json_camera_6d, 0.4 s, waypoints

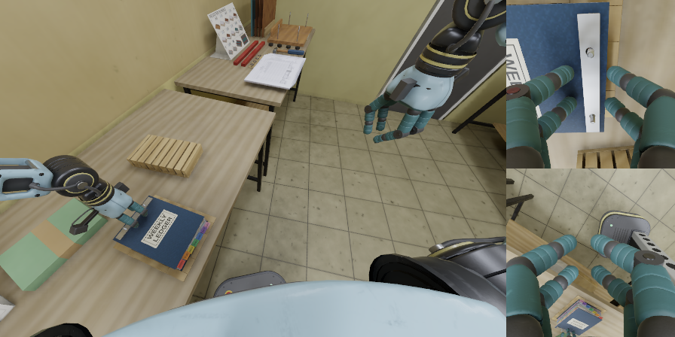R 290 -79 377, 0 60 80, 34 76 -56, 12, tips 18 -21 131, 19 8 131, -19 8 131, -19 -21 131. L -367 146 516, 0 60 80, -92 -31 23, 31, tips 18 23 131, 19 -24 131, -19 -23 131, -19 23 131. Base. Camera 572, 0 -59 -80
{"right": {"position": [0.290, -0.079, 0.377], "rotation": [0.941, -0.268, 0.204, 0.337, 0.756, -0.562], "gripper": 0.012, "thumb": [0.018, -0.021, 0.131], "index": [0.019, 0.008, 0.131], "middle": [-0.019, 0.008, 0.131], "ring": [-0.019, -0.021, 0.131]}, "left": {"position": [-0.367, 0.146, 0.516], "rotation": [-0.381, 0.742, -0.552, -0.925, -0.307, 0.226], "gripper": 0.031, "thumb": [0.018, 0.023, 0.131], "index": [0.019, -0.024, 0.131], "middle": [-0.019, -0.023, 0.131], "ring": [-0.019, 0.023, 0.131]}, "base": [0.000, 0.000, 0.000]}

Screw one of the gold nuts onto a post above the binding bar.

{"right": {"position": [0.290, -0.079, 0.377], "rotation": [0.941, -0.270, 0.203, 0.337, 0.756, -0.561], "gripper": 0.013, "thumb": [0.018, -0.021, 0.131], "index": [0.019, 0.008, 0.131], "middle": [-0.019, 0.008, 0.131], "ring": [-0.019, -0.021, 0.131]}, "left": {"position": [-0.367, 0.137, 0.505], "rotation": [-0.381, 0.742, -0.552, -0.925, -0.307, 0.226], "gripper": 0.031, "thumb": [0.018, 0.023, 0.131], "index": [0.019, -0.023, 0.131], "middle": [-0.019, -0.023, 0.131], "ring": [-0.019, 0.023, 0.131]}, "base": [0.000, 0.000, 0.000]}
